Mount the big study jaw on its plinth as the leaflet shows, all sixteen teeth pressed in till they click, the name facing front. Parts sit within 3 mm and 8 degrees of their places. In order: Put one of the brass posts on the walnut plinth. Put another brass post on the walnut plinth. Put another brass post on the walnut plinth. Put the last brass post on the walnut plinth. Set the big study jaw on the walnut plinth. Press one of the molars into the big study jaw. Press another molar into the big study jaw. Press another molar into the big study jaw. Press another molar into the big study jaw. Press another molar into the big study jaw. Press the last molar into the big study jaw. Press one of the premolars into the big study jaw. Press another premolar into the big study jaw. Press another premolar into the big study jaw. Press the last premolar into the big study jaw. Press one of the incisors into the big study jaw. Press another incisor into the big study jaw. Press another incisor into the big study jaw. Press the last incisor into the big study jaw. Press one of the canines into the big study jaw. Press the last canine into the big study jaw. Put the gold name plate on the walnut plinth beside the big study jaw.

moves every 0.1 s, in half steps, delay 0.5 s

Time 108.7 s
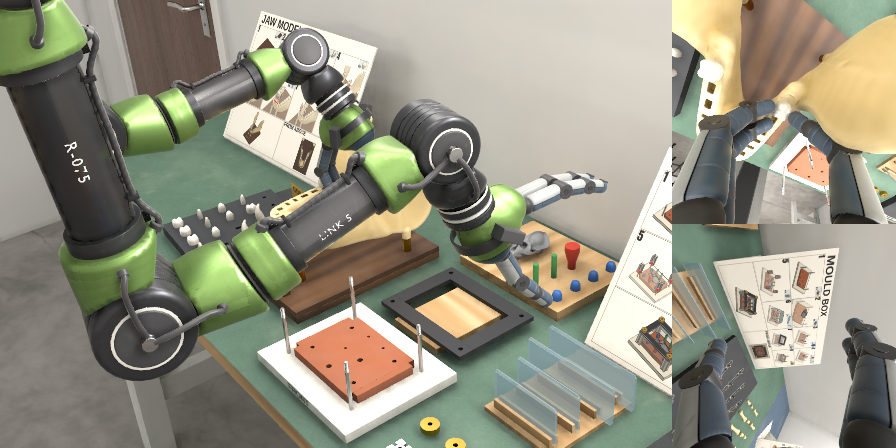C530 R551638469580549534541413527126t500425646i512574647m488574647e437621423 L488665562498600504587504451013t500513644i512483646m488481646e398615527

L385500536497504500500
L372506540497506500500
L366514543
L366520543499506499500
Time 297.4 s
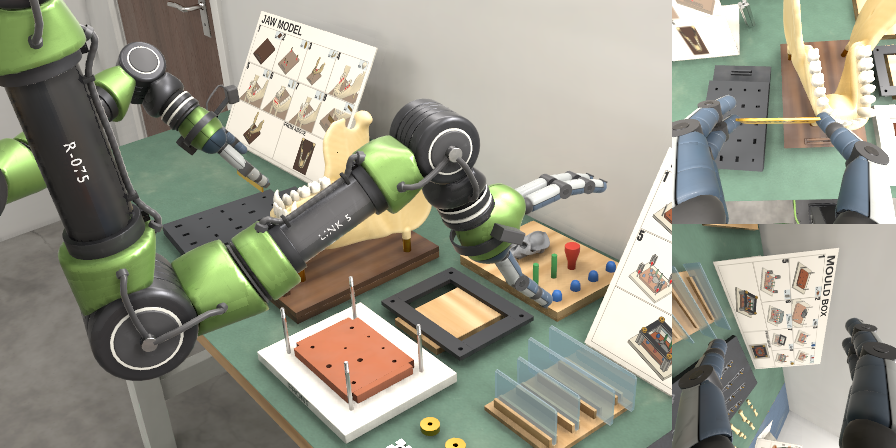C530 R551638469580549534541413527126t500425646i512574647m488574647e437621423 L447656572551578535547509412086t500545647i512441646m488443647e360620499

L510586479
L505572489
L501558493
L499542496
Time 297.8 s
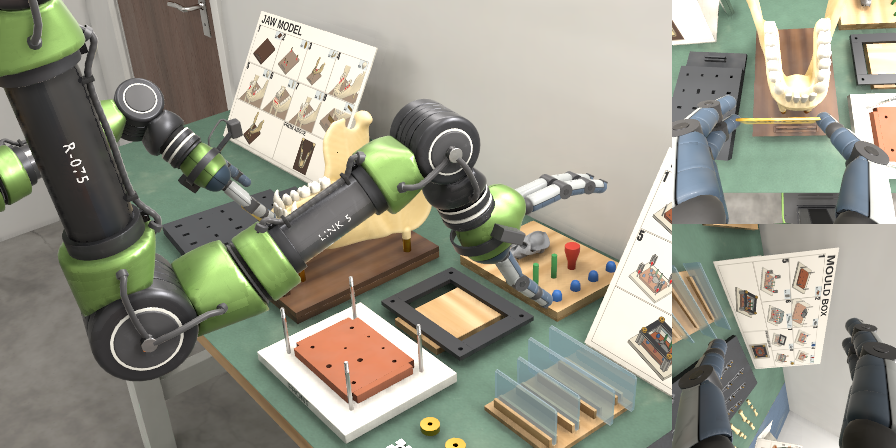C530 R551638469580549534541413527126t500425646i512574647m488574647e437621423 L451666553552576538549509414086t500545647i512441646m488444647e346616493

L499528499
hold
hold
hold
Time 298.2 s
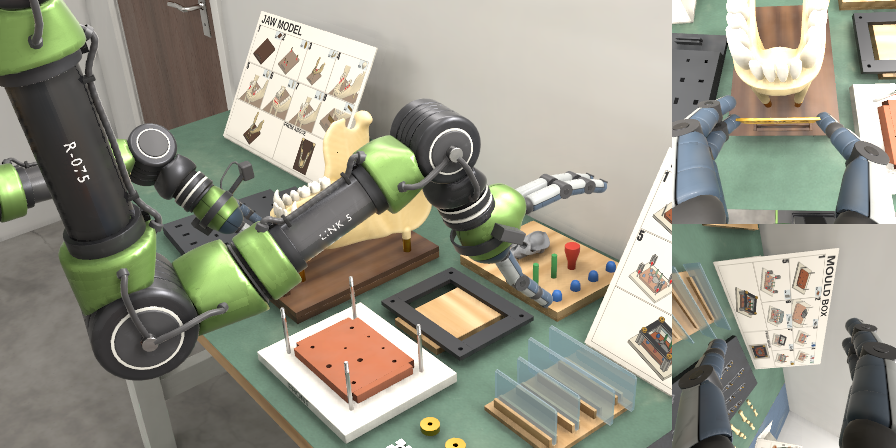C530 R551639469580549534541413527126t500425646i512574647m488574647e437621423 L453680549552576538550509414086t500545647i512441646m488443647e346617496

hold
hold
hold
hold
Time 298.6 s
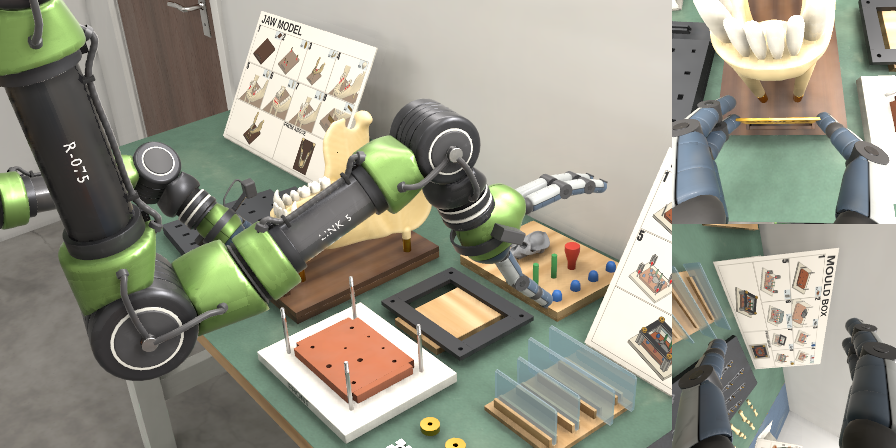C530 R551638469580549534541413527126t500425646i512574647m488574647e437621423 L453684549553576538550509414086t500545647i512441646m488443647e347617496

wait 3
L499504496499500496500
L499508496497502492500
L497510494496502490500
L497510497497500492500
L497508500498500493500
L497508500
L496506499
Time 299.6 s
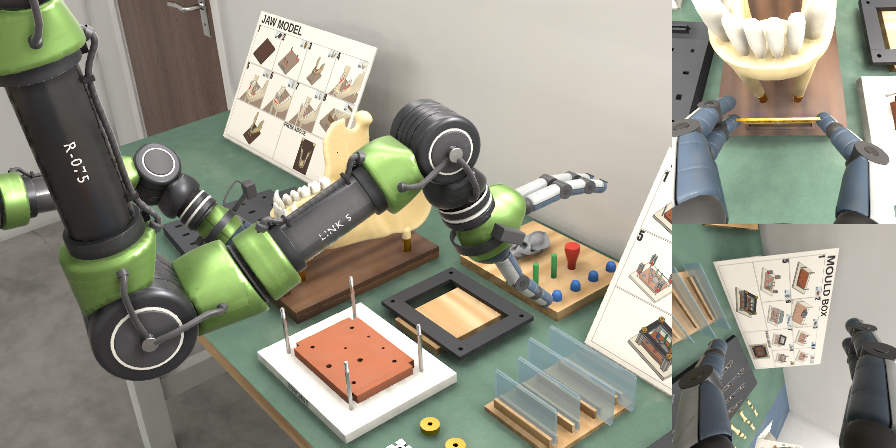C530 R551638469580549534541413527126t500425646i512574647m488574647e437621423 L453685549554575538550507414086t500545647i512441646m488444647e347617496

L496504496
L493502496
L491500494
L491500494
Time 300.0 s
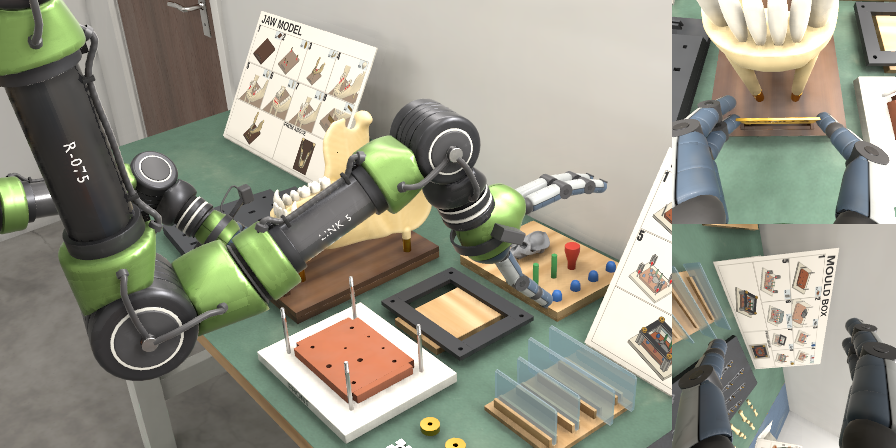C530 R551638469580549534541413527126t500425646i512574647m488574647e437621423 L453687549557573536550504413086t500545647i512441646m488443647e347617495

L491500497
L496502501499500501500
L499502507497500503500
L502502510496500507500
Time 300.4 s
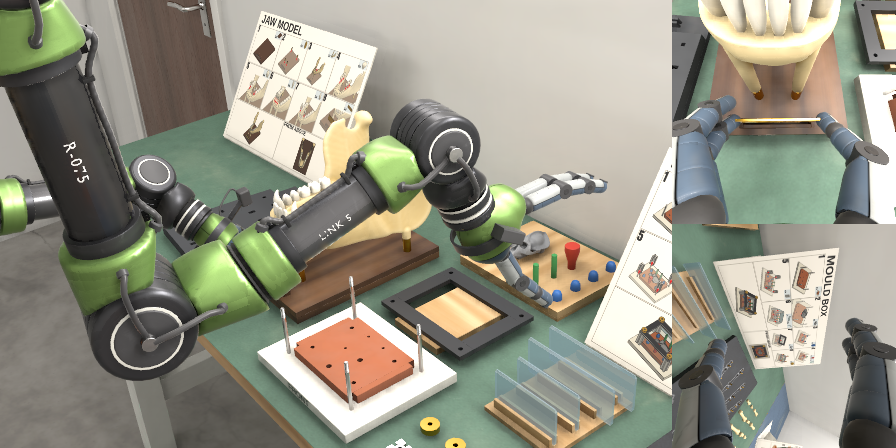C530 R551638469580549534541413527126t500425646i512574647m488574647e437621423 L452687548557573536550504413086t500545647i512441646m488443647e347617495

L502500510497500509500
L501502504500500508500
L501504499504500507500
L500504497506500506500
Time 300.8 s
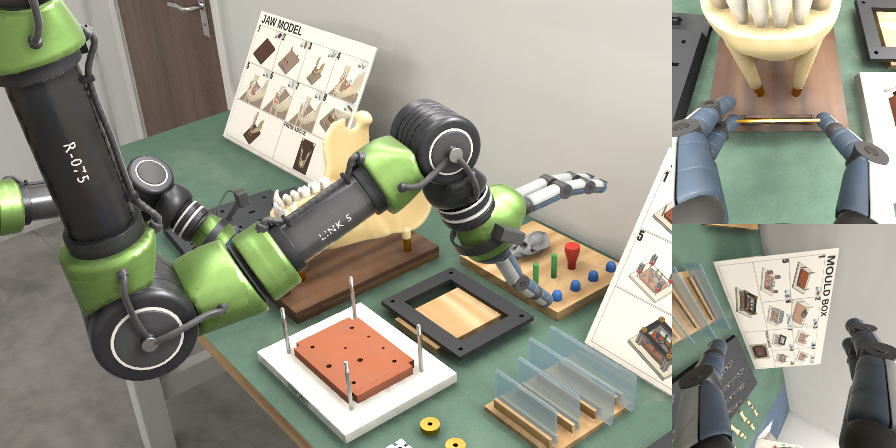C530 R551639469580549534541413527126t500425646i512574647m488574647e437621423 L452688548557574536550504413086t500545647i512441646m488443647e347617495

L500504497504500504500
L500502497503500503500
hold
hold
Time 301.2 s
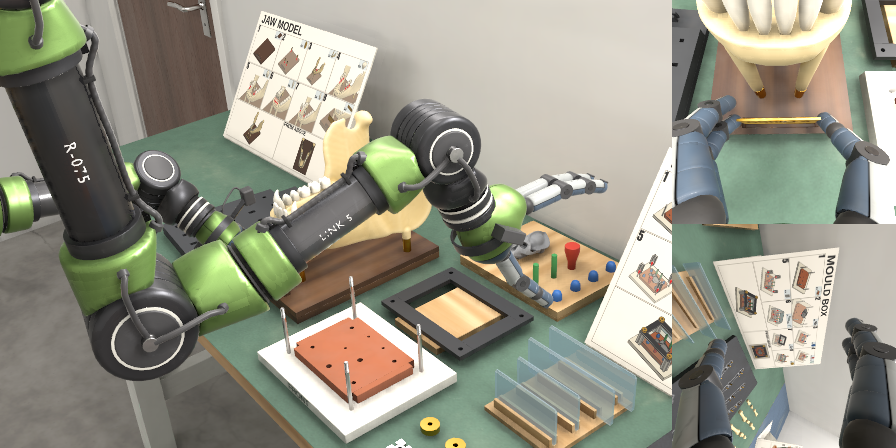C530 R551639469580549534541413527126t500425646i512574647m488574647e437621423 L452688549554577535550505413086t500546647i512441646m488444647e349617496

hold
L499502499
L499504499
L499504499
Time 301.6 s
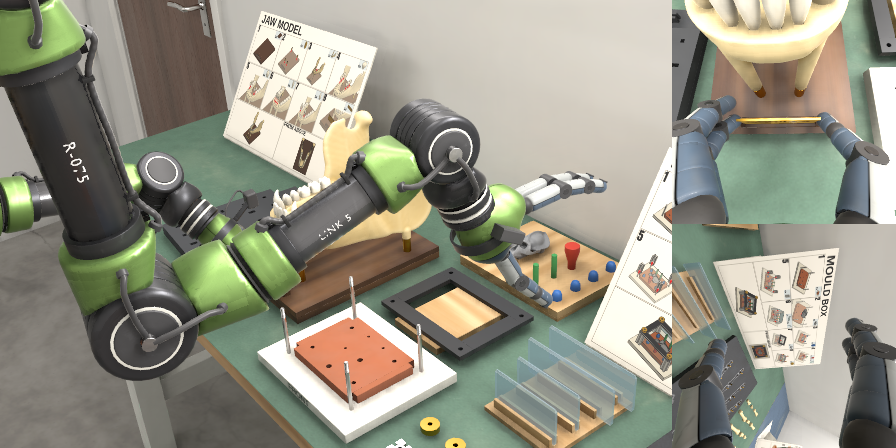C530 R551638469580549534541413527126t500425646i512574647m488574647e437621423 L453689549552577537549508413086t500546647i512441646m488444647e348617497

L499504499
hold
hold
hold
Lt500496500m500506501
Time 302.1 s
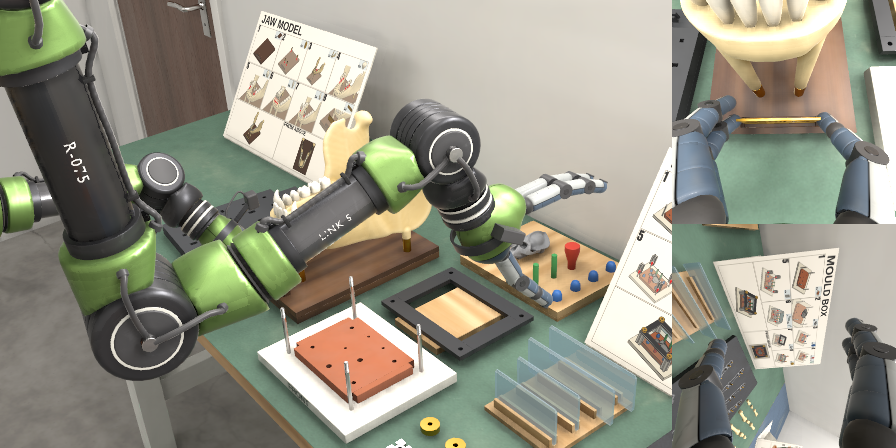C530 R551638469580549534541413527126t500425646i512574647m488574647e437621423 L453690549552577537549509413086t500546647i512441646m488444647e348618497

L497500500t500501500m500501500
L499498499t500502500i500498500m500499500
L499496499t500503500i500497500m500497500
Lt500504500i500495500m500496500
L499496499t500511500i500494500m500493500
L499496499t500513499i500497500m500495500
L499492499i500501500m500499500
L497484500t500506499i500504500m500503499
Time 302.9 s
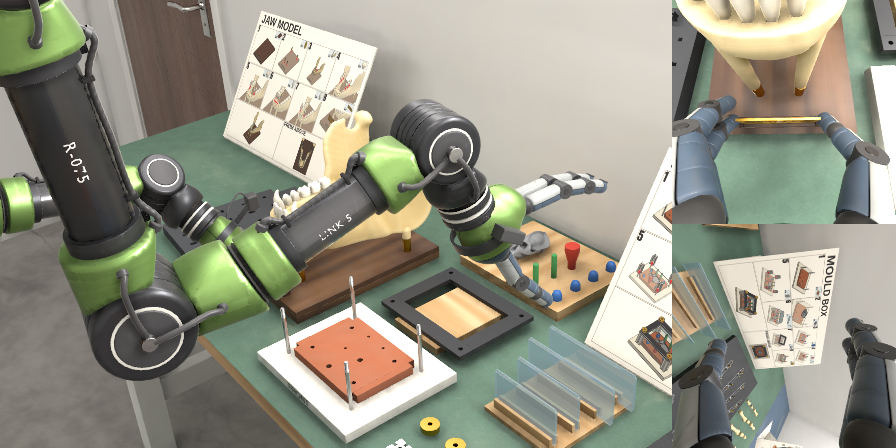C530 R551639469580549534541413527126t500425646i512574647m488574647e437621423 L453690549552577537549509413089t500547647i512440646m488442647e348618497

L497474500
L491458497
L487448493i500501500
L484444490
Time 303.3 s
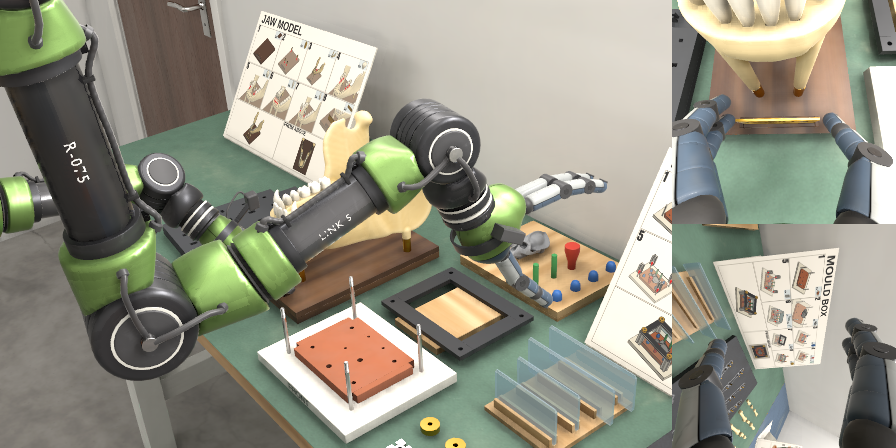C530 R551638469580549534541413527126t500425646i512574647m488574647e437621423 L453690549552577537549509413103t500556647i512435647m488436647e348618497

L484448490
L487458490
L491470494
L494482497
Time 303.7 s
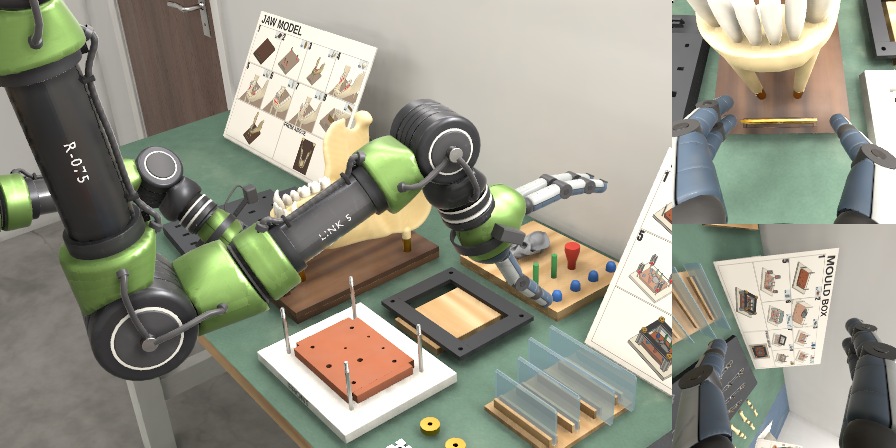C530 R551639469580549534541413527126t500425646i512574647m488574647e437621423 L452685548552577537549508413105t500562646i512438647m488439646e346617495

hold
hold
hold
hold
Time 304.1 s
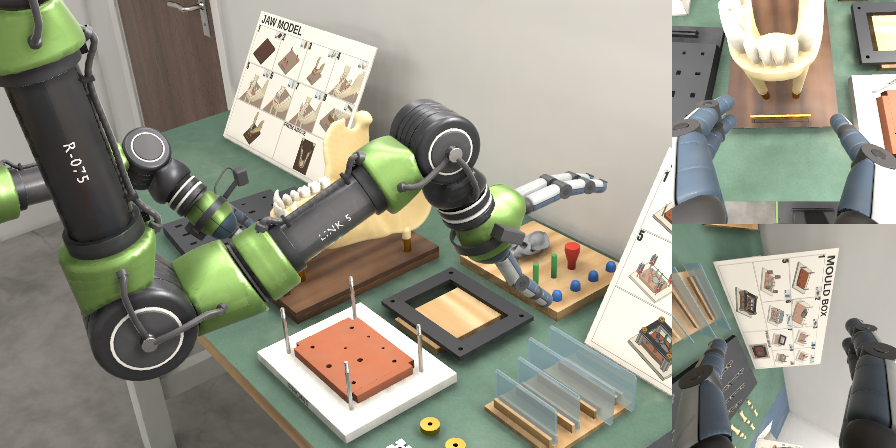C530 R551638469580549534541413527126t500425646i512574647m488574647e437621423 L450677547552577537549509413105t500562646i512439647m488439646e344616494

hold
hold
hold
hold
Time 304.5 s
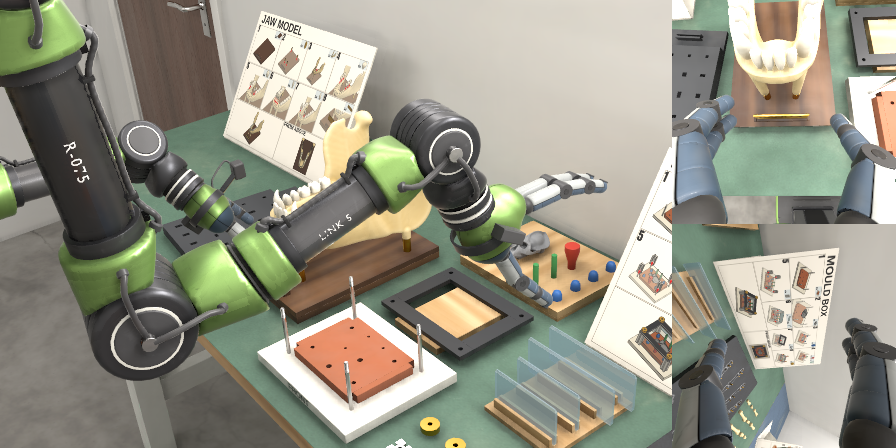C530 R551639469580549534541413527126t500425646i512574647m488574647e437621423 L450675547552577537549509413105t500562646i512439647m488439646e343615493

hold
hold
hold
hold
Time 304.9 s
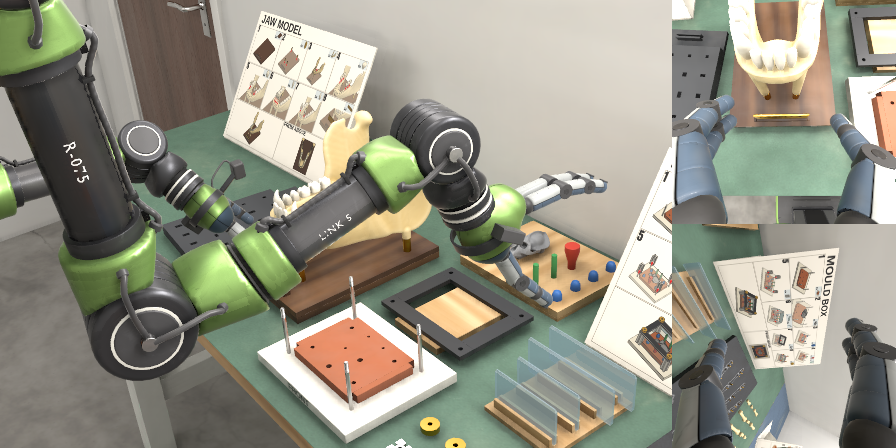C530 R551638469580549534541413527126t500425646i512574647m488574647e437621423 L450675547552577537549509413105t500562646i512439647m488439646e343615493

hold
hold
hold
hold
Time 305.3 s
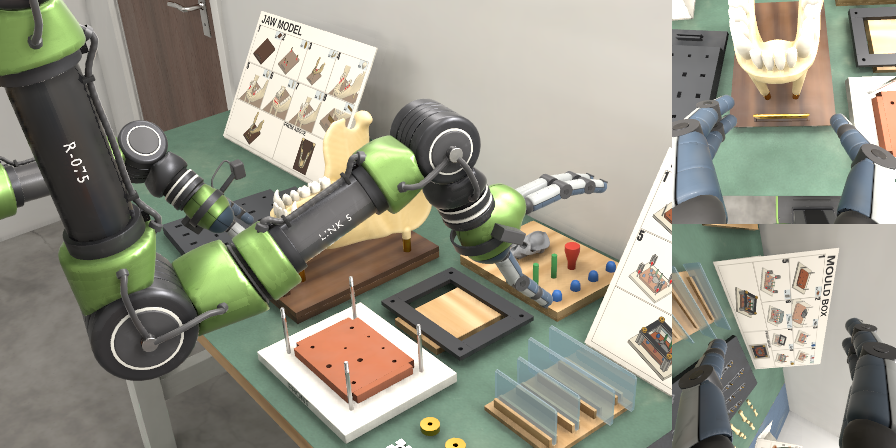C530 R551638469580549534541413527126t500425646i512574647m488574647e437621423 L450675547552577537549509413105t500562646i512439647m488439646e343615493

done
